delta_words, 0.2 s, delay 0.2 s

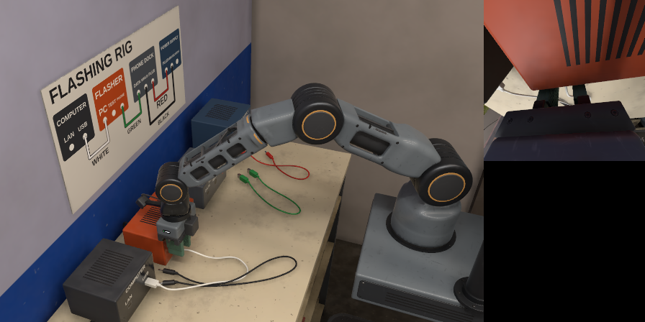R -146 817 829, 1 100 0, 35 -1 94, 24. Base. Camera 871, 0 57 82, 100 0 0

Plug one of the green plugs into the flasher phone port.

R right 8 up 20 away 1
